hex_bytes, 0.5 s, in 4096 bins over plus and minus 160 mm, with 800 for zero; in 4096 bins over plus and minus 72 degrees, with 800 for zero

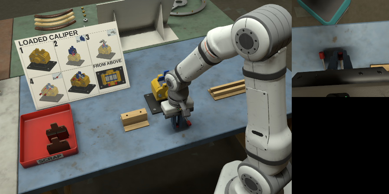R 89 813 671, 2 100 -5, -94 0 -33, 12. Base. Camera 1661, -3 70 71, 100 4 0

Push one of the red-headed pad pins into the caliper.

7777E63D38087B281EFEF800800800
